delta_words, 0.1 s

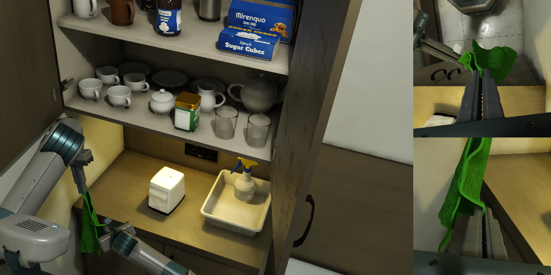R -305 1250 1127, -42 53 74, 80 -17 57, 3. L -397 1092 1172, 17 97 -19, -94 22 28, 3. Camera 1313, 4 57 82, 100 -7 0

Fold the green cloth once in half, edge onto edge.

R right 9 up 12 tipaway 1 ccw 1 tipright 7 open 1 L left 2 down 12 away 7 tipaway 3 cw 13 tipright 2 open 1
